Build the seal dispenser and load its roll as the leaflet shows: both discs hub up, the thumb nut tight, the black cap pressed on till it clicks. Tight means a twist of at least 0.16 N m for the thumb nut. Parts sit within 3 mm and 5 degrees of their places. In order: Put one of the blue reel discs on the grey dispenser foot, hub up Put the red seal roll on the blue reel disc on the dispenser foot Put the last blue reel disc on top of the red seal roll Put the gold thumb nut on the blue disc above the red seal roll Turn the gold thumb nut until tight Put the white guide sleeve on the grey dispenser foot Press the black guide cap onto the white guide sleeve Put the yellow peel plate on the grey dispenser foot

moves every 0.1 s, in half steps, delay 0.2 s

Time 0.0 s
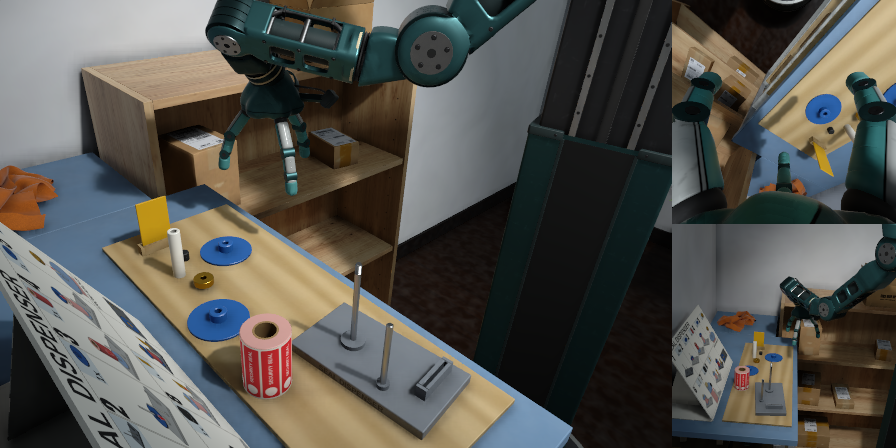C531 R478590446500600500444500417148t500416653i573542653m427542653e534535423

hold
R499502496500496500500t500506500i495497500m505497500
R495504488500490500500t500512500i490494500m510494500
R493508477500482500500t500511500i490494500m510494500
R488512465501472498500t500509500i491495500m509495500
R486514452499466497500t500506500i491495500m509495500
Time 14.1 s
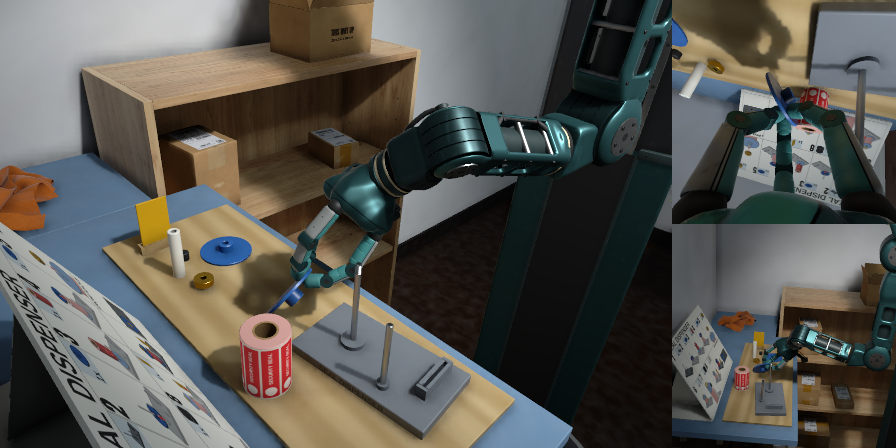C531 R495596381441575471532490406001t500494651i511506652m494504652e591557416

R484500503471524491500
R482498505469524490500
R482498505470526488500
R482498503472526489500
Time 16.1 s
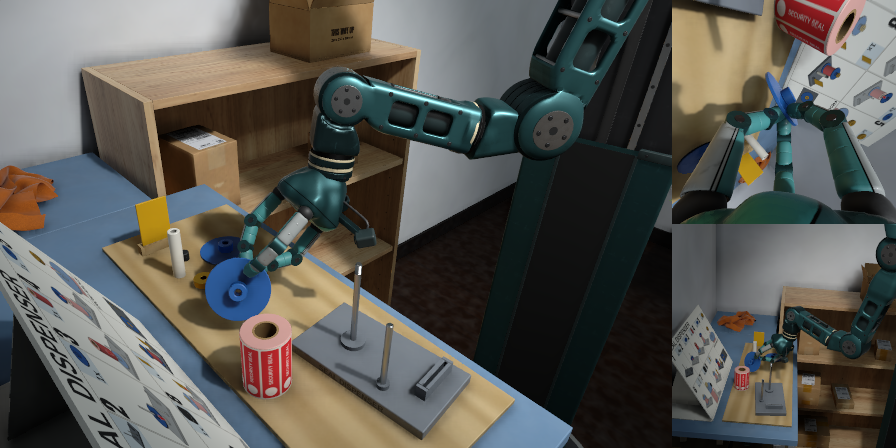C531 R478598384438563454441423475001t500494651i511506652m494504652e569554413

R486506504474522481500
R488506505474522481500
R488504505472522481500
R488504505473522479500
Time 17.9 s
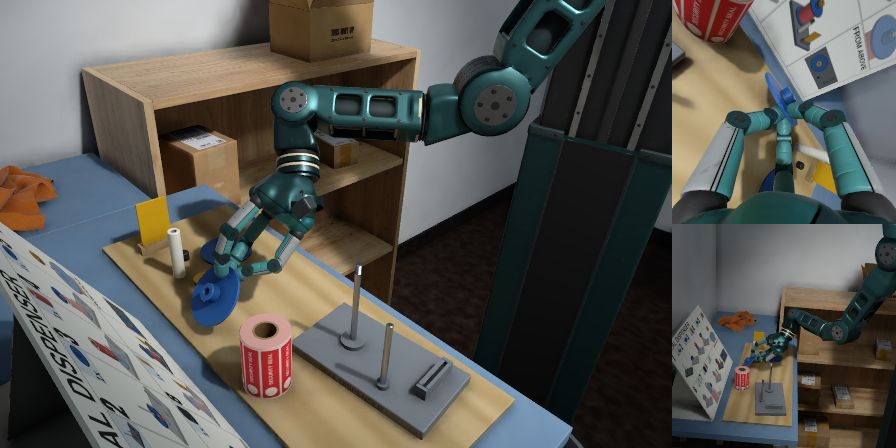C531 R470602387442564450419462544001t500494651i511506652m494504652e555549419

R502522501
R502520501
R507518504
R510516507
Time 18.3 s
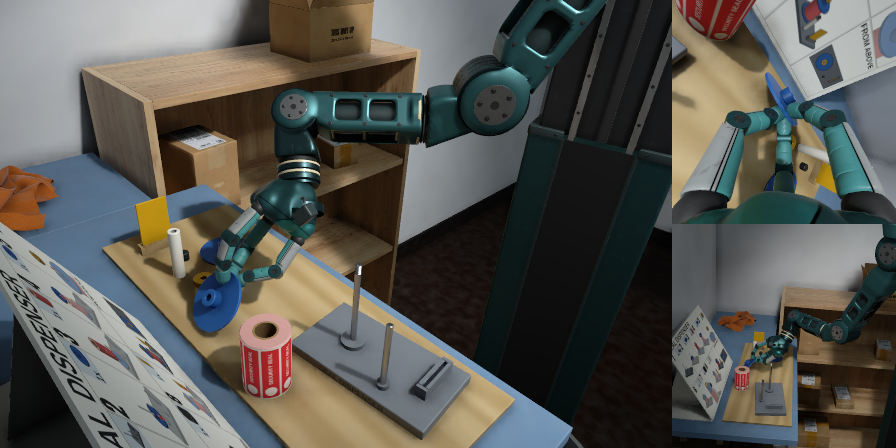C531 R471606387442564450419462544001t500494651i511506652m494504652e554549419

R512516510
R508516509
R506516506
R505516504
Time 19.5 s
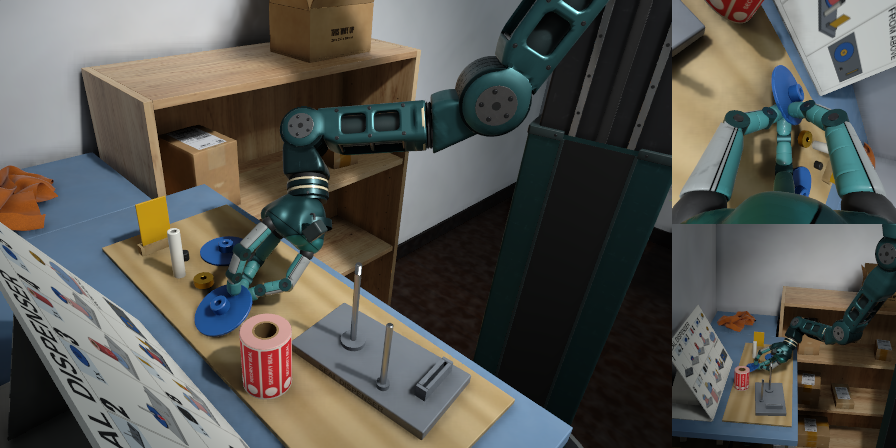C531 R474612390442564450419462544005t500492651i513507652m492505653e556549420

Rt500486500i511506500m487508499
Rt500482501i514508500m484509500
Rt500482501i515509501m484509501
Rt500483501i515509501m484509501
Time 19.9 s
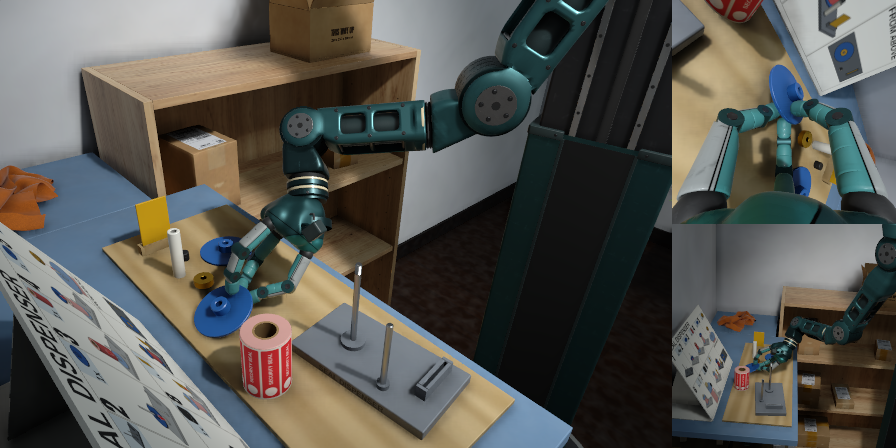C531 R474612389442564450419462544023t500481652i519511652m484509652e555549420

Rt500483500i516509500m484509500
Rt500486500i513507500m487508500
Ri507504500
Rt500495500i502501500
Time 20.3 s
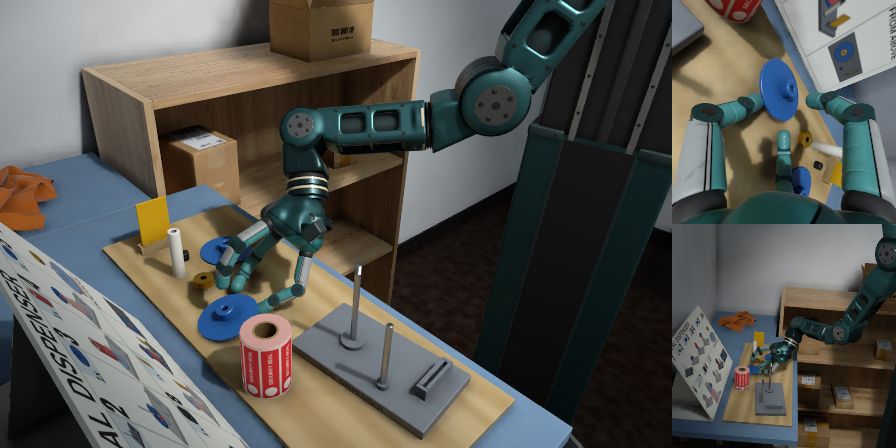C531 R474612389442564450419462544067t500458653i538522653m465520653e555549420

Rt500496500
Rt500496500
R502502501t500496500
R504502501t500495500
R506500502
R506500502
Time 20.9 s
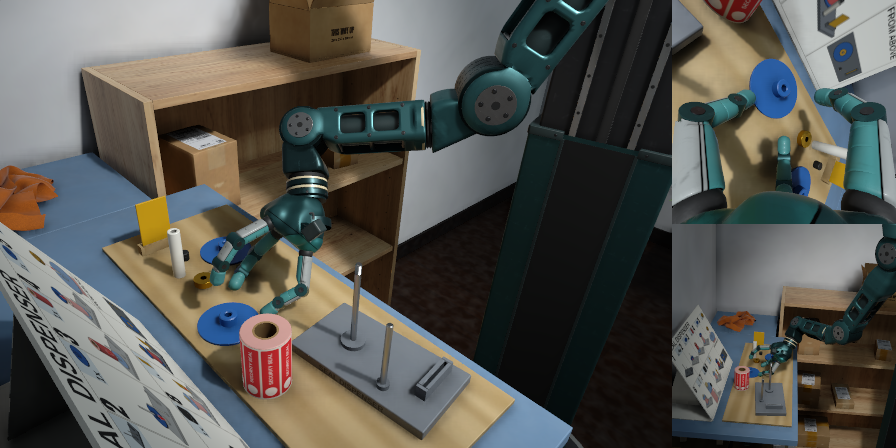C531 R473612390442564450419462544078t500454652i542524653m459523653e556549420

R506500502
R507498504
R508498507t500497501
R508496507
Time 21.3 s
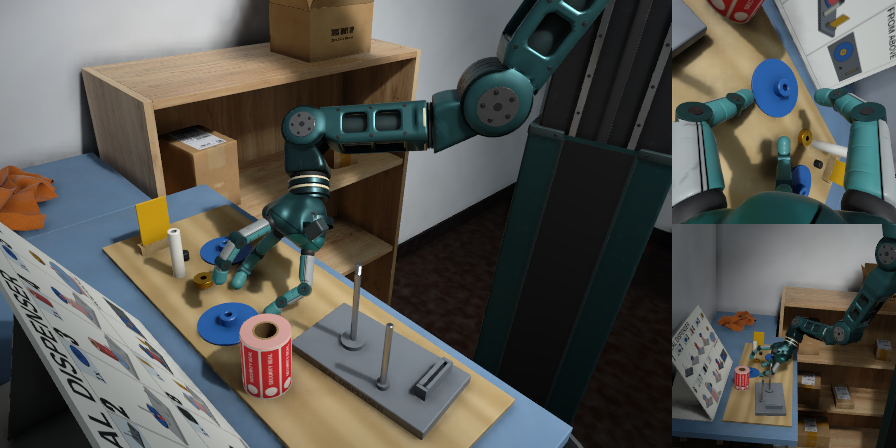C531 R474612390442564450419462544079t500452652i542524653m459524653e557550420

R510490507
R512484510t500501500
R512480510t500503500
R510480509
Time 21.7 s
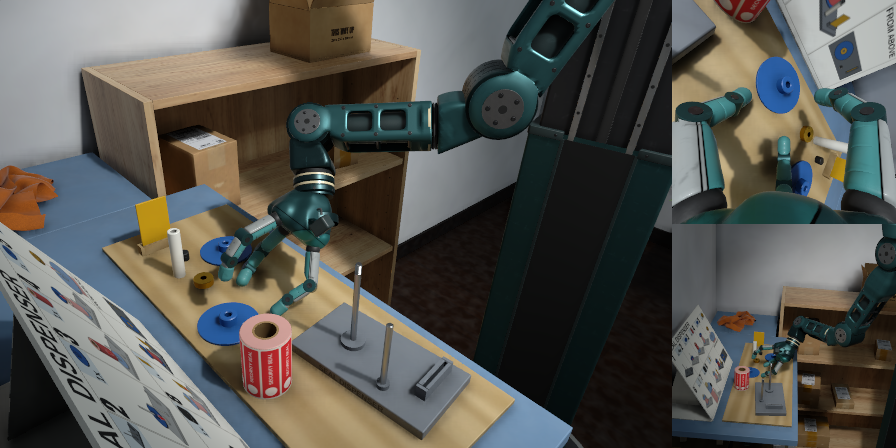C531 R477610392442564450419462544081t500449653i542524653m459524653e560551420

R506482506
R505488504
hold
hold
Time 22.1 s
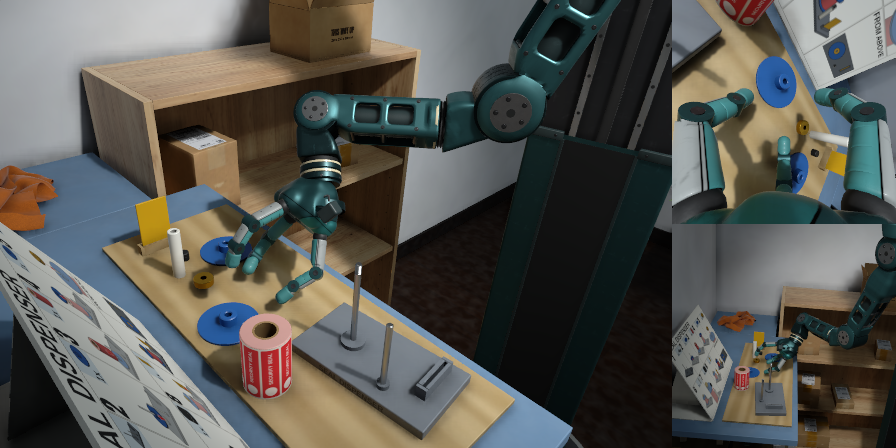C531 R478606393442564450419462544079t500452653i542524653m459524653e562552420

hold
R496498499504496501500t500506500i495497500m505497500
R494496498509490505500t500512500i490494500m510494500
R493496496514482509500t500512500i489494500m511494500
R494496494518474510500t500513500i489494500m511494500
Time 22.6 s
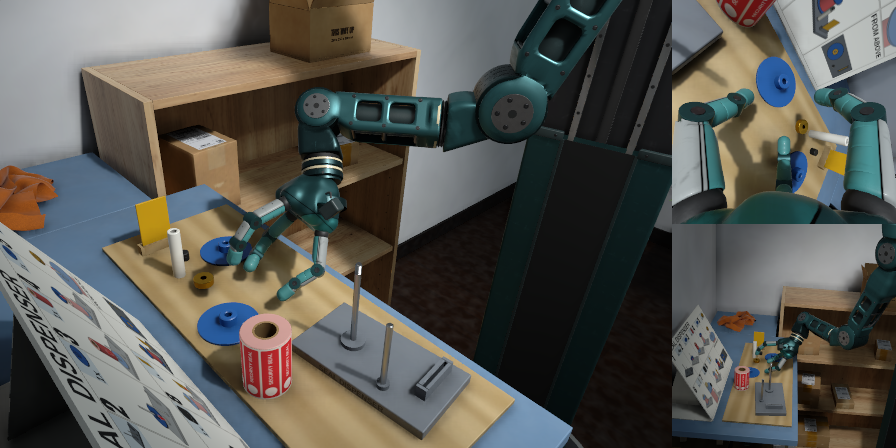C531 R478606393443565450418460542074t500455653i540523653m461522653e561552420

R492498493522470511500t500506500i495497500m505497500
R492498493524470512500t500505500i495497500m505497500
R494500494526470512500t500505498i494497498m506497498
R494500494524470512500t500502500i497498500m502499500
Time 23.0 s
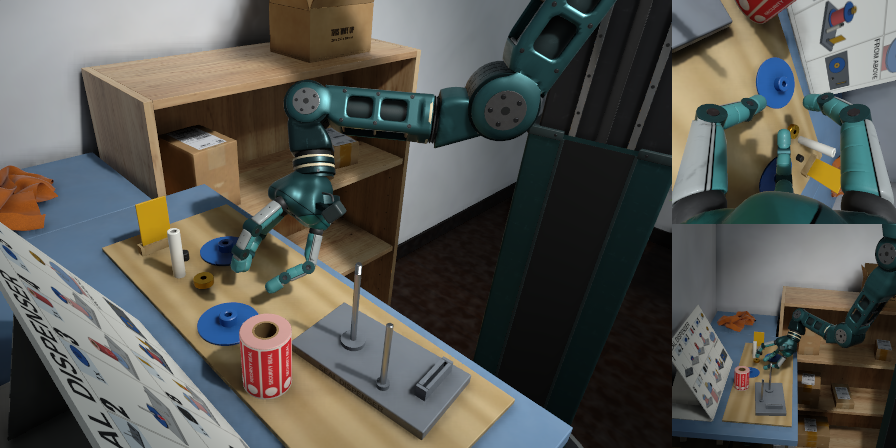C531 R477605392446567448416451524048t500468653i529517653m472516653e558550419

R494500494524470510500
R492500493524468510500
R492500493524468510500t500499500
R494502494522468509500
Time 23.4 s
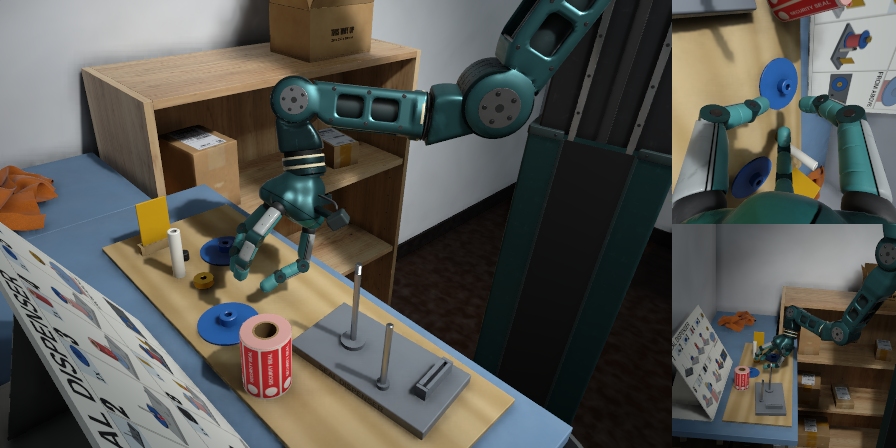C531 R476606391453572450419442493042t500471653i525515653m475515653e554549417

R494500492522468509500
R494500492522468509500
R494500492522468509500
R494500494522466509500
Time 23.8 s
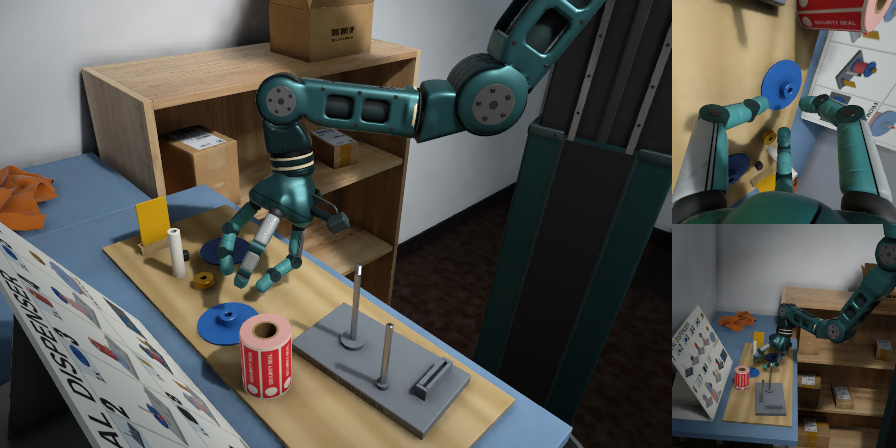C531 R474606390459577451428440465042t500470653i525515653m474515653e551547414

R492498493520466509500
R494498494521466507500
R494498492521466507500
R494498492521466507500
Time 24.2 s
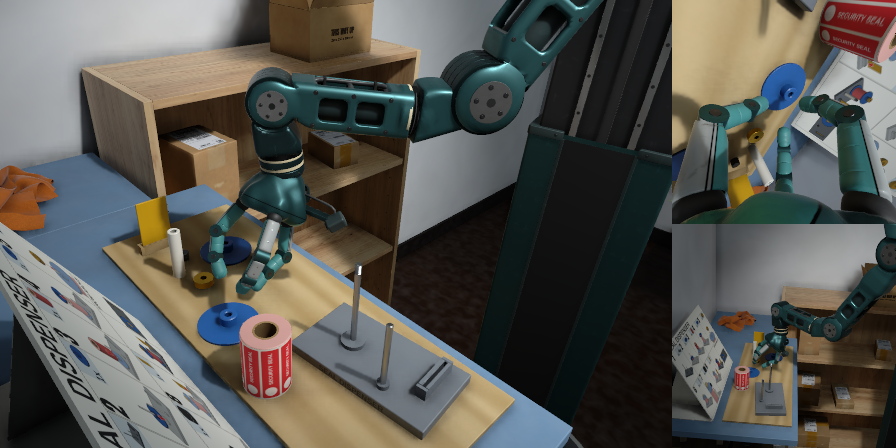C531 R473606388466582454443443440042t500470653i525515653m474515653e548545411

R496498492521466507500
R496498492522466505500
R495498490520466504500
R495498490520466504500
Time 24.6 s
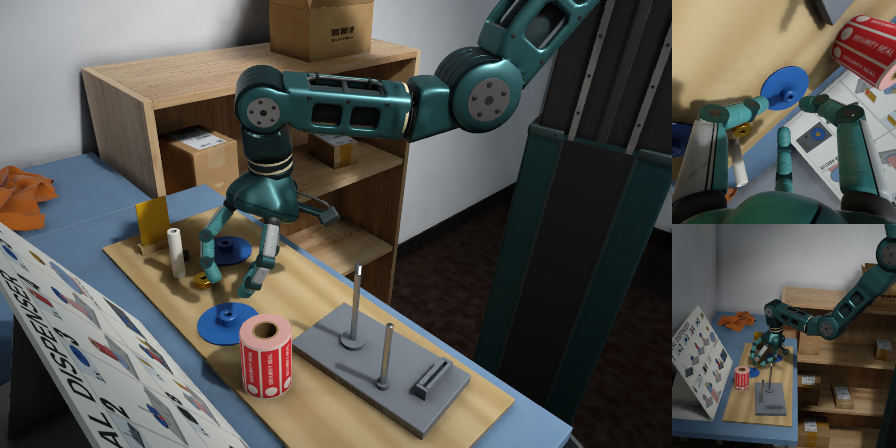C531 R472606387472587458461450423042t500470653i525515653m474515653e547544408

R497500491520464504500
R497500491518464503500
R494498492518464503500
R496498492518464502500
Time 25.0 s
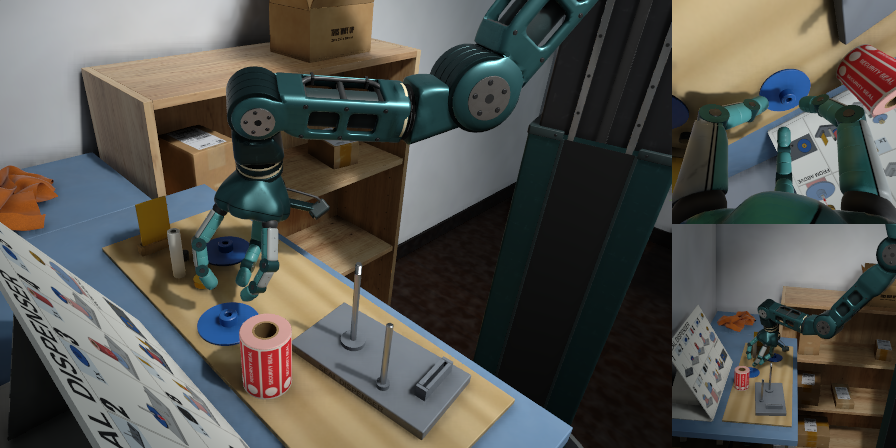C531 R472606385480592466487463408042t500470653i525515653m474515653e545542404

R497498491518464502500
R497498491518464502500
R497498491519464500500
R497498491519464500500
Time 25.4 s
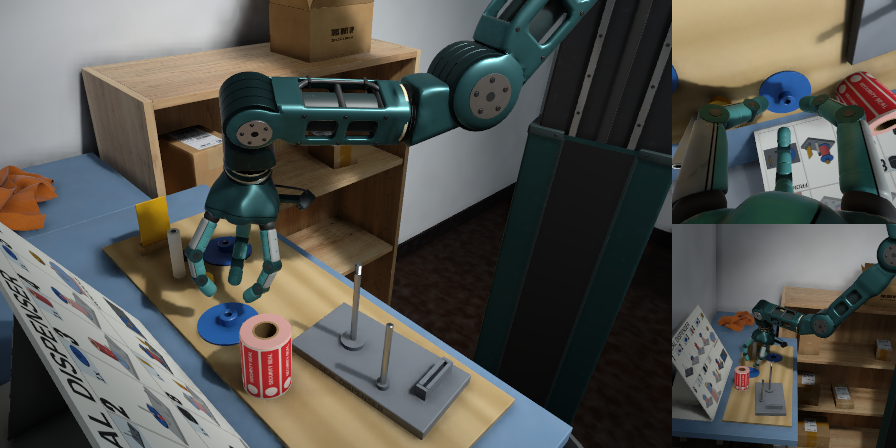C531 R471605384487596474512475404042t500470653i525515653m474515653e543541401

R497498491517464499500
R499498491517464499500
R497498491518464497500
R497498491518464497500
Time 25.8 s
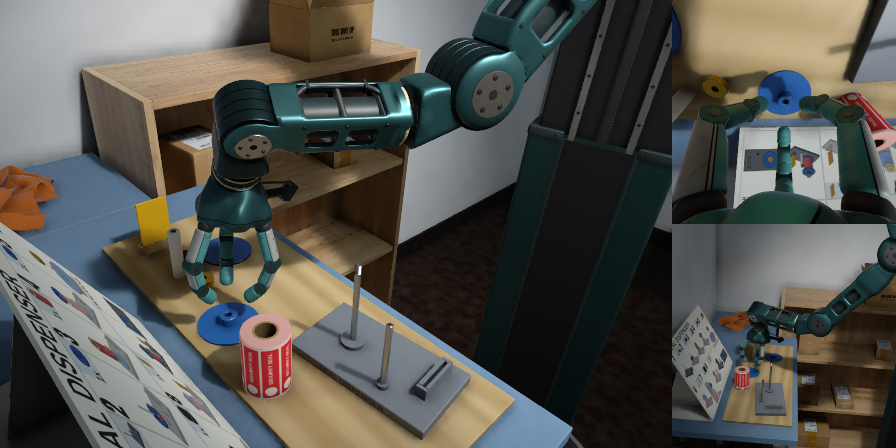C531 R470605382493598484537487408042t500470653i525515653m474515653e542540397

R497498491516466497500
R499500491516468497500
R498498493511476497500
R500498494507484498500
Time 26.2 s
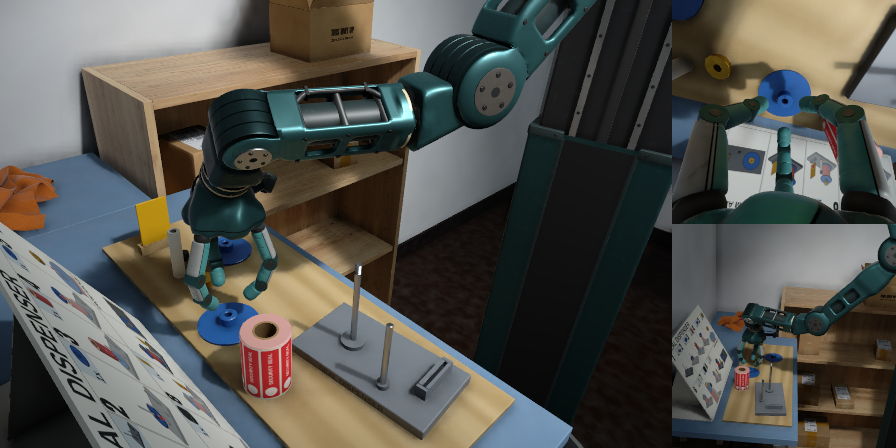C531 R470605381498600494556496417042t500470653i525515653m474515653e542538395

R501498498504492499500
R500500500
hold
hold
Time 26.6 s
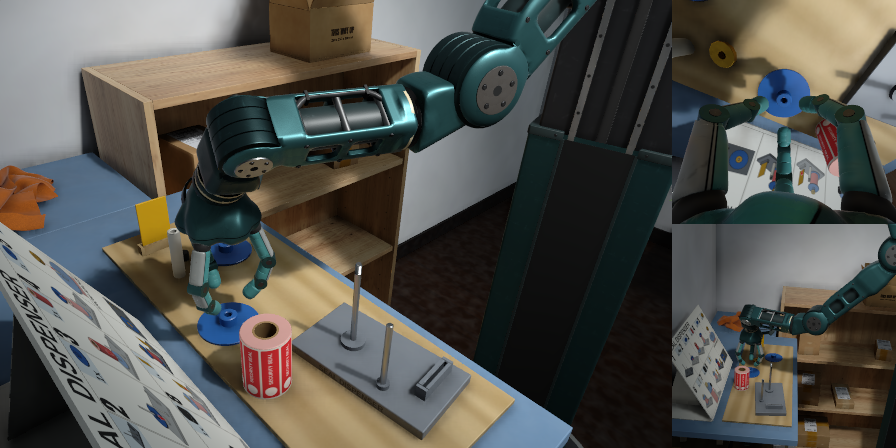C531 R470605380500600500567500426042t500470653i525515653m474515653e541537393

hold
R502510501
R504522501
R504532501
R502534501
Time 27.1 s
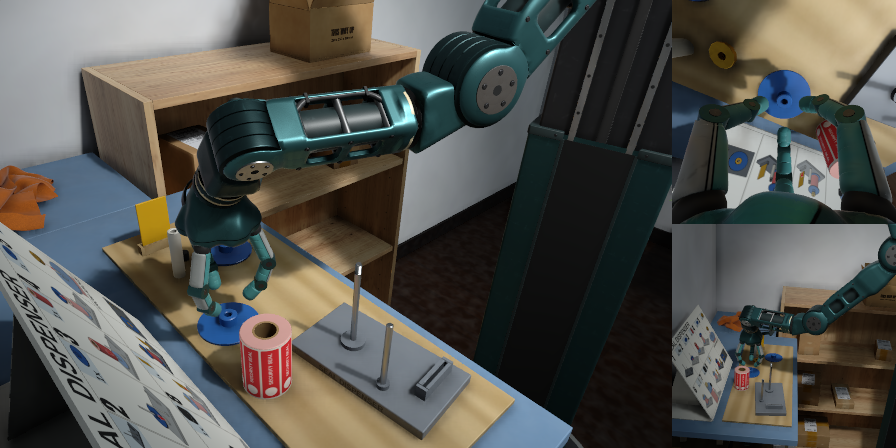C531 R470607380500600500567500425042t500470653i525515653m474515653e541537393

R500532500
R498528499t500504500i497498500m503498500
R498518499t500509500i492495500m508496500
R500508500t500513500i489493500m511494500
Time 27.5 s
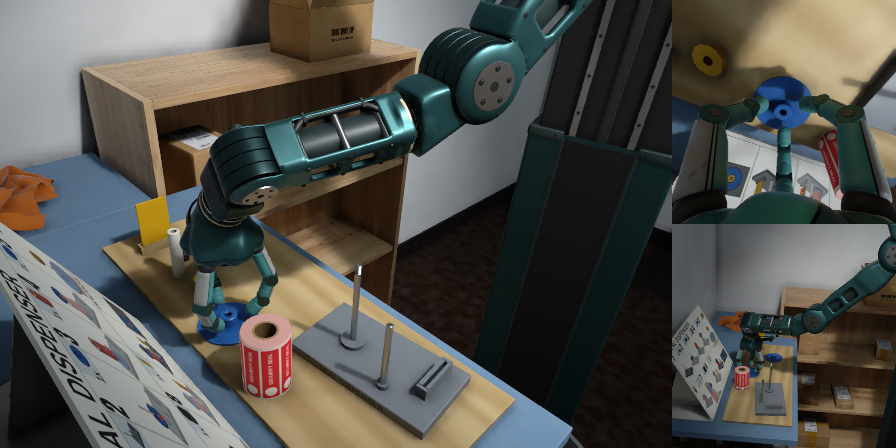C531 R470613380500600500567500425041t500471653i525514653m475514653e539536392

R500504500t500502499i497498499m503498499
Rt500507497i491495496m509495496
Rt500505500i496498500m504498500
Rt500506499i493496498m506496498
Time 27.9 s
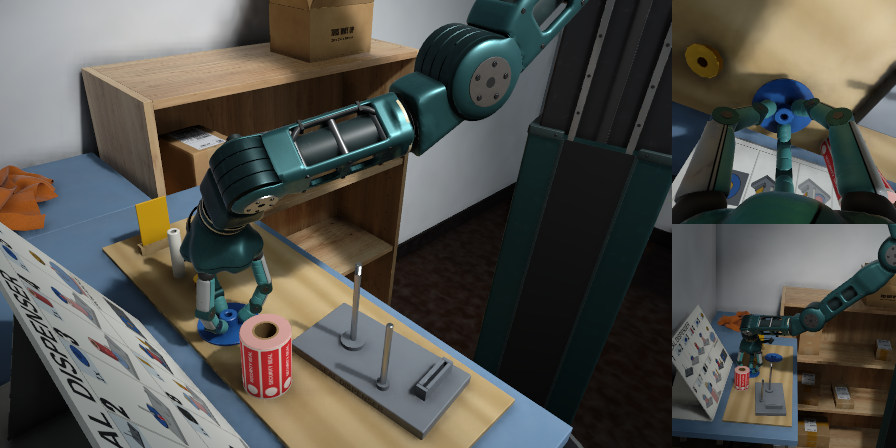C531 R470615380500600500567500425022t500480652i516509652m483510652e539535392

Rt500509496i487492493m513493493
Rt500514492i480489487m519489488
Ri481489488m518490489
Ri482490489
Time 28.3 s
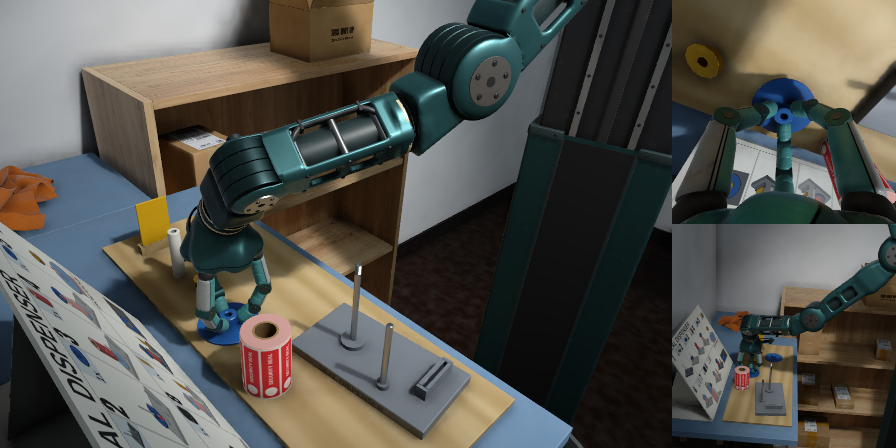C531 R470615380500600500567500425018t500482652i515508652m485509652e539535392

hold
hold
R502482501
R502464501500498500500
R509442499500494500500
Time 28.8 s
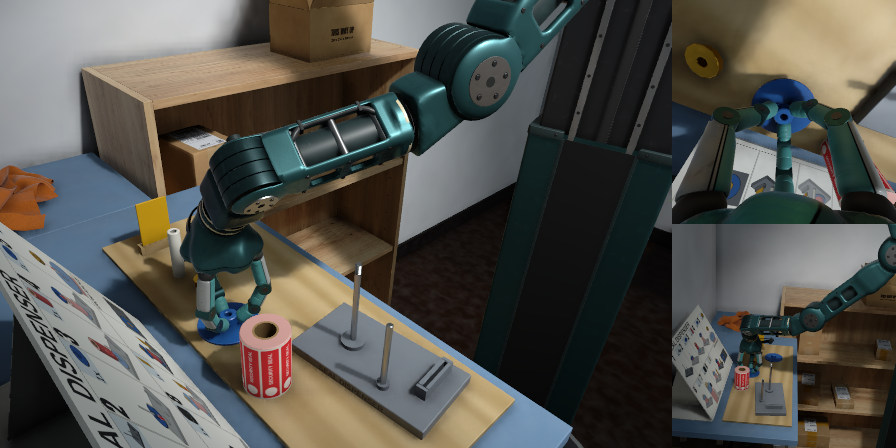C531 R470615380500600500567500425017t500483652i514508652m485509652e539535392

R518424495500492500500
R534412492498492499500
R546410487500492500500
R562416484501490498500
